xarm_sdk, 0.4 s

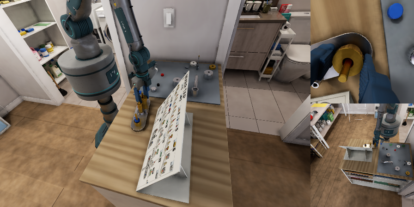R 440 -165 48, -1 0 -100, 48 88 0, 43. Base. Camera 694 -761 615, -23 68 -70, 97 25 -8
arm.set_servo_cartesian([440.2, -165.3, 47.6, -179.8, -0.3, 151.4])
arm.set_gripper_position(403)
base.move(0.0, 0.0, 0.0)

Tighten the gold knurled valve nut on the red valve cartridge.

arm.set_servo_cartesian([447.1, -168.3, 48.2, -179.8, 0.0, 134.0])
arm.set_gripper_position(365)
